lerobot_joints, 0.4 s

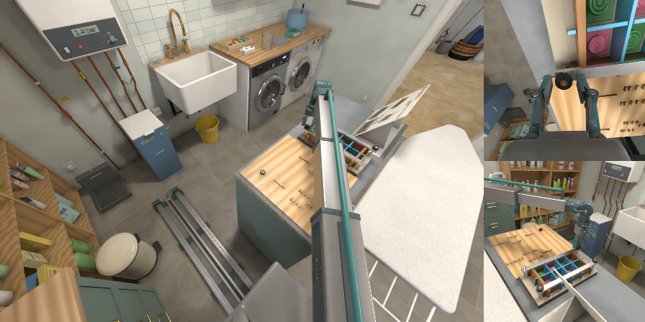R joints -35 93 236 236 0 -93 -137, 810 538 946, 0 0 -100, -14 -99 0, 41. Torso joints 630. Base. Camera 6 225 1613, 42 45 -79, 73 -68 0
{"j1.pos": -35.2, "j2.pos": 93.3, "j3.pos": 236.1, "j4.pos": 236.1, "j5.pos": 0.2, "j6.pos": -93.2, "j7.pos": -136.7, "grip.pos": 43, "t1.pos": 630.0, "forward.pos": 0.0, "left.pos": 0.0, "turn_left.pos": 0.0}

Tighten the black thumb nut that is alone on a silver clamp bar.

{"j1.pos": -35.3, "j2.pos": 93.3, "j3.pos": 236.5, "j4.pos": 236.5, "j5.pos": 0.0, "j6.pos": -93.4, "j7.pos": -170.3, "grip.pos": 43, "t1.pos": 630.0, "forward.pos": 0.0, "left.pos": 0.0, "turn_left.pos": 0.0}
